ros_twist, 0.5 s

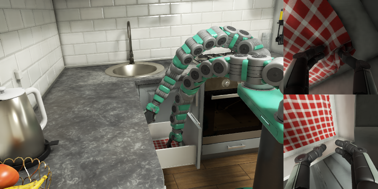R 744 -283 593, 52 11 -85, 85 7 52, 22, tips 0 -20 146, 12 19 146, -12 19 147. L 549 -172 425, 11 8 -99, -81 59 -4, 33, tips 0 27 145, 12 -24 147, -12 -24 146. Camera 598 1085 1324, 11 -93 -36, -99 -9 -6

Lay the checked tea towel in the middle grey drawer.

right_twist: {linear: {x: 0.000, y: 0.000, z: 0.000}, angular: {x: 0.00, y: 0.00, z: 0.00}}
right_gripper: {position: 0.022}
right_thumb: {thumb_x: 0.000, thumb_y: 0.000, thumb_z: 0.000}
right_index: {index_x: 0.000, index_y: 0.000, index_z: 0.000}
right_middle: {middle_x: 0.000, middle_y: 0.000, middle_z: 0.000}
left_twist: {linear: {x: 0.012, y: -0.009, z: -0.001}, angular: {x: -0.03, y: -0.03, z: -0.02}}
left_gripper: {position: 0.018}
left_thumb: {thumb_x: 0.000, thumb_y: -0.009, thumb_z: 0.000}
left_index: {index_x: 0.000, index_y: 0.014, index_z: 0.000}
left_middle: {middle_x: 0.000, middle_y: 0.014, middle_z: 0.000}
